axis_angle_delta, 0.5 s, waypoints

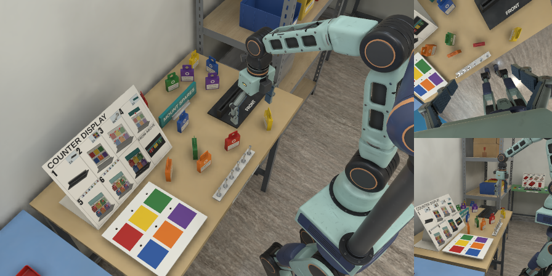R 429 57 1095, 0 0 -100, 0 -100 0, 138. Base. Camera -138 692 2018, 48 -38 -79, -62 -79 0

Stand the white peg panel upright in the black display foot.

position: 0.0 0.0 0.0
base: 1.2 7.6 4.1
